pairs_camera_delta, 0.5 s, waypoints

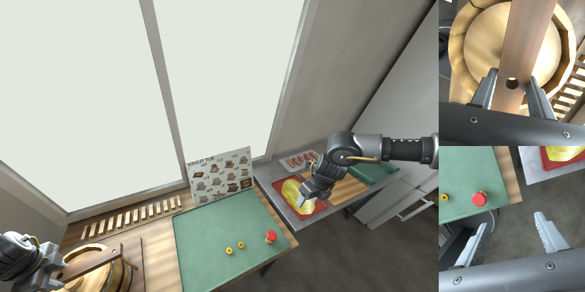R 360 228 601, 1 78 62, 95 -20 24, 63. L -500 413 462, 0 78 62, -45 -55 70, 40. Base. Camera 862, 0 -79 -62

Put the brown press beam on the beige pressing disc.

R: position x=+0 y=+0 z=+0 | L: position x=+0 y=+5 z=+4 rotation rx=+0.1 ry=+0.5 rz=+0.1 grip=-10 | base forward=+0 left=+0 turn_left=+0.0
